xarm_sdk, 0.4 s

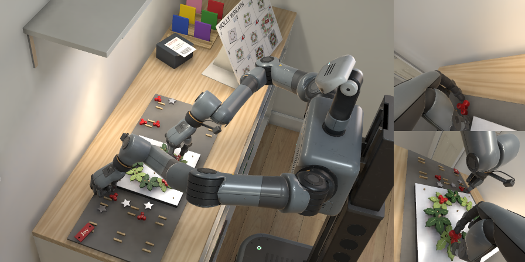R 517 -16 61, 0 1 -100, 74 67 0, 6, tips 17 31 123, 25 63 124, 6 45 63, -13 42 57. L 710 183 26, 0 0 -100, -76 -65 0, 16, tips 17 -24 123, 25 -69 125, 6 -44 75, -13 -40 66. Base. Camera 242 1154 1486, 12 -67 -73, -96 -26 7
right.set_servo_cartesian([516.5, -16.4, 61.2, 179.8, -0.2, 132.0])
right.set_gripper_position(57)
right.move_thumb(16.7, 31.3, 123.0)
right.move_index(25.0, 63.4, 124.2)
right.move_middle(5.6, 45.1, 63.2)
right.move_ring(-13.5, 41.9, 57.0)
left.set_servo_cartesian([709.6, 183.5, 25.7, 179.7, -0.1, -49.5])
left.set_gripper_position(141)
left.move_thumb(16.8, -23.8, 123.3)
left.move_index(25.5, -68.8, 125.1)
left.move_middle(5.6, -43.7, 74.8)
left.move_ring(-13.1, -40.4, 66.4)
base.move(0.0, 0.0, 0.0)

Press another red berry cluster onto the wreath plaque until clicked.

right.set_servo_cartesian([515.6, -17.2, 58.8, 179.8, -0.2, 132.0])
right.set_gripper_position(0)
right.move_thumb(19.5, 42.5, 119.9)
right.move_index(24.1, 53.0, 120.7)
right.move_middle(5.6, 45.1, 63.1)
right.move_ring(-13.3, 41.9, 56.9)
left.set_servo_cartesian([709.7, 183.5, 24.5, 179.7, 0.0, -49.5])
left.set_gripper_position(146)
left.move_thumb(16.8, -23.6, 123.3)
left.move_index(25.5, -69.6, 125.3)
left.move_middle(5.6, -43.4, 74.5)
left.move_ring(-13.4, -40.6, 65.9)
